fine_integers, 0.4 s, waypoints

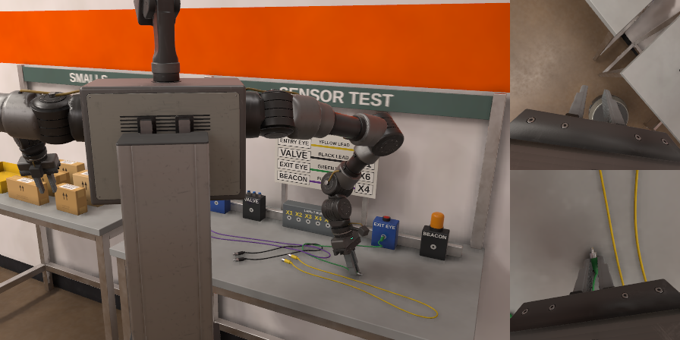R 229 -555 15, -23 -27 -94, -75 66 -1, 12. L 425 420 261, 34 -6 -94, -1 -100 6, 28. Base. Camera -1068 -71 760, 95 -12 -29, -12 -99 1
22919,-55544,1484,11469,-25607,2188,1171,42531,41977,26080,30330,6,5286,2782,0,0,0

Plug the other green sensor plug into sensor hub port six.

23775,-55603,7903,9483,-27026,2779,19,42581,41895,26126,30338,5,5283,2782,10,0,3
